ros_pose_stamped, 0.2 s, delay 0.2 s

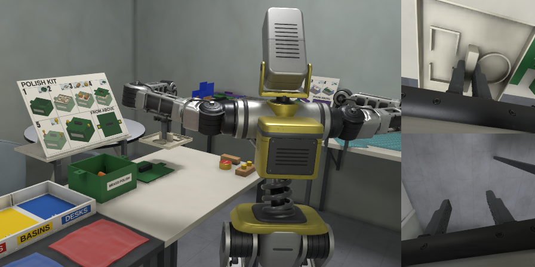R 271 -286 163, 0 0 -100, 42 91 0, 60. L 467 384 143, 1 0 -100, -80 60 -1, 13. Base. Camera -1132 303 610, 96 -4 -27, -3 -100 4
right_pose: {position: {x: 0.2715, y: -0.2863, z: 0.1627}, orientation: {x: -0.217, y: -0.976, z: -0.002, w: 0.000}}
right_gripper: {position: 0.0596}
left_pose: {position: {x: 0.4669, y: 0.3842, z: 0.1432}, orientation: {x: -0.445, y: 0.896, z: -0.003, w: 0.003}}
left_gripper: {position: 0.0133}
base: {forward: 0.0000, left: 0.0000, turn_left: 0.000}

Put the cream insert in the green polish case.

left_pose: {position: {x: 0.4093, y: 0.4327, z: 0.1523}, orientation: {x: -0.451, y: 0.892, z: -0.003, w: 0.002}}
left_gripper: {position: 0.0000}
